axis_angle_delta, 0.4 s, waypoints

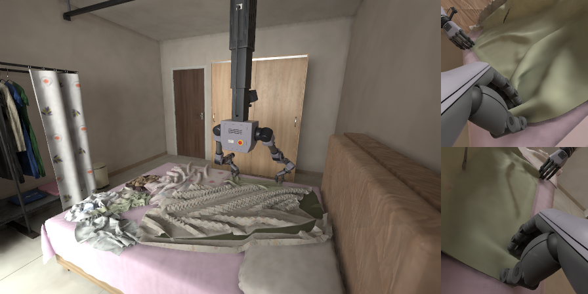R 508 -279 496, 0 0 -100, -18 98 0, 30, tips 16 21 125, 22 66 126, 5 66 125, -12 66 121, -32 64 109. L 410 224 496, 0 0 -100, 5 100 0, 19, tips 15 -30 125, 22 -63 126, 5 -64 126, -12 -66 121, -32 -64 109. Base. Camera -1448 -639 1380, 84 48 -25, 50 -87 1

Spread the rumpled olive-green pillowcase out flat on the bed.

right position: -0.2 0.3 -0.1; rotation: 0.39 -0.06 -0.92 0.8; gripper: 2.0; thumb: -0.1 0.1 -0.1; index: -0.1 -1.0 0.0; middle: 0.0 -0.8 0.0; ring: 0.0 -0.7 0.0; little: 0.2 -0.7 0.0
left position: -0.1 0.1 0.0; rotation: 0.55 -0.22 0.81 0.3; gripper: 0.1; thumb: 0.0 -1.0 0.0; index: -0.1 1.0 0.0; middle: 0.0 1.0 0.0; ring: 0.0 0.7 0.0; little: 0.2 0.7 0.0
base: 0.0 0.0 0.0
